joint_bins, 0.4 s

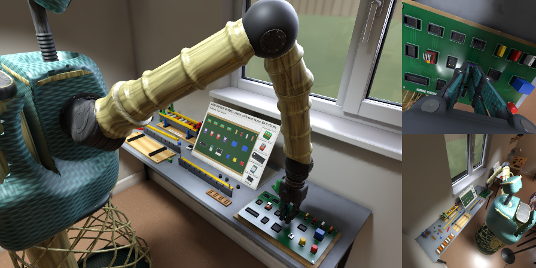R joints 145 45 -22 111 -49 -25 1, 522 -624 786, -1 1 -100, -1 -100 -1, 12. Torso joints 622. Base. Camera -218 -926 1515, 62 63 -47, 71 -71 -1

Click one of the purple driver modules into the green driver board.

128 128 128 128 128 128 127 55 129 128 128 128
